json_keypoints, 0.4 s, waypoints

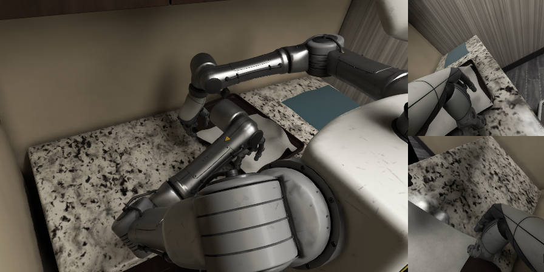R 631 -67 70, 10 -48 -87, -14 86 -49, 21, tips 14 25 134, 16 77 135, 7 47 80, -11 44 71. L 432 -128 70, -6 0 -100, -15 99 1, 42, tips 12 -11 134, 17 -91 136, 7 -47 81, -11 -44 72. Camera -47 414 766, 61 -45 -66, -51 -85 11
{"right": {"points": [618.9, -9.3, 174.9, 633.7, -84.1, 80.1, 628.2, -49.1, 60.3], "thumb": [14.4, 25.0, 134.1], "index": [16.5, 76.7, 135.4], "middle": [6.6, 46.8, 80.3], "ring": [-10.6, 43.7, 71.4]}, "left": {"points": [439.5, -128.0, 189.5, 427.7, -97.1, 70.0, 436.7, -158.4, 69.4], "thumb": [12.1, -11.0, 134.0], "index": [16.5, -91.1, 135.8], "middle": [6.7, -47.2, 80.8], "ring": [-10.7, -43.5, 71.9]}}

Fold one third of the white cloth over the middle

{"right": {"points": [618.6, -11.9, 161.7, 633.4, -86.2, 66.7, 628.0, -52.4, 47.5], "thumb": [14.6, 25.4, 134.2], "index": [16.1, 76.5, 135.3], "middle": [6.4, 47.6, 80.2], "ring": [-10.6, 43.9, 71.2]}, "left": {"points": [444.7, -94.0, 173.5, 432.0, -100.4, 52.3, 437.7, -142.9, 62.0], "thumb": [13.7, -22.8, 134.1], "index": [16.3, -76.5, 134.9], "middle": [6.9, -47.2, 80.1], "ring": [-10.8, -43.7, 71.4]}}
